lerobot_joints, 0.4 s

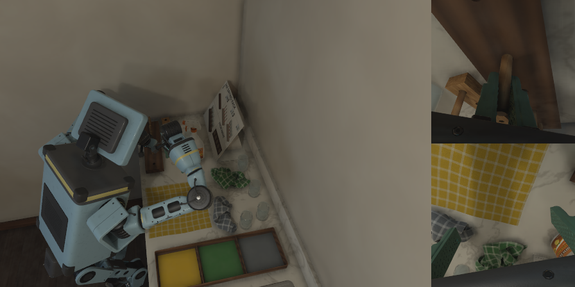R joints 128 34 -67 108 -68 115 -98, 405 -146 268, 0 0 -100, 0 100 0, 110. L joints 130 38 -106 125 -108 88 -65, 465 176 71, 39 19 -90, -45 90 0, 13. Torso joints 426. Base. Camera -115 -1002 1396, 47 52 -71, 75 -66 1
{"right_j1.pos": 128.3, "right_j2.pos": 33.6, "right_j3.pos": -66.6, "right_j4.pos": 107.8, "right_j5.pos": -67.7, "right_j6.pos": 114.9, "right_j7.pos": -98.4, "right_grip.pos": 100, "left_j1.pos": 129.5, "left_j2.pos": 38.0, "left_j3.pos": -105.8, "left_j4.pos": 125.4, "left_j5.pos": -107.6, "left_j6.pos": 88.2, "left_j7.pos": -65.4, "left_grip.pos": 11, "t1.pos": 425.9, "forward.pos": 0.0, "left.pos": 0.0, "turn_left.pos": 0.0}

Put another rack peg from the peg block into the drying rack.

{"right_j1.pos": 128.5, "right_j2.pos": 33.6, "right_j3.pos": -66.5, "right_j4.pos": 107.8, "right_j5.pos": -67.5, "right_j6.pos": 115.0, "right_j7.pos": -98.2, "right_grip.pos": 100, "left_j1.pos": 129.4, "left_j2.pos": 38.0, "left_j3.pos": -105.6, "left_j4.pos": 125.6, "left_j5.pos": -107.2, "left_j6.pos": 88.0, "left_j7.pos": -65.4, "left_grip.pos": 38, "t1.pos": 425.2, "forward.pos": 0.1, "left.pos": 0.1, "turn_left.pos": 0.0}
